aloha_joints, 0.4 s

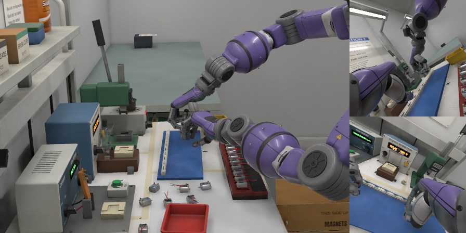R joints 99 67 -94 100 47 -39 61, 563 -304 67, 5 12 -99, 100 -8 4, 0, tips 18 40 107, 20 52 108, 7 43 68, -10 41 61. L joints 61 14 -64 93 -9 -22 42, 526 -172 84, 48 -48 -73, -47 57 -68, 10, tips 15 -34 124, 21 -59 126, 4 -59 125, -12 -60 122. Torso joints 405. Base. Camera 492 1248 570, 6 -96 -28, -100 -5 -3
[1.065, 0.238, -1.124, 1.617, -0.161, -0.382, 0.737, 0.10, 0.015, -0.034, 0.124, 0.021, -0.059, 0.126, 0.004, -0.059, 0.125, -0.012, -0.060, 0.122, 1.728, 1.162, -1.635, 1.740, 0.818, -0.682, 1.073, 0.00, 0.018, 0.040, 0.107, 0.020, 0.052, 0.108, 0.007, 0.043, 0.068, -0.010, 0.041, 0.061, 0.405, 0.000, 0.000, 0.000]

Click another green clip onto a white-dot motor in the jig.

[1.065, 0.237, -1.123, 1.618, -0.162, -0.382, 0.737, 0.11, 0.015, -0.034, 0.124, 0.021, -0.059, 0.126, 0.004, -0.059, 0.125, -0.013, -0.060, 0.122, 1.624, 1.246, -1.598, 2.082, 0.570, -0.856, 1.339, 0.00, 0.017, 0.042, 0.105, 0.019, 0.048, 0.106, 0.007, 0.043, 0.068, -0.010, 0.041, 0.060, 0.405, 0.000, 0.000, 0.000]
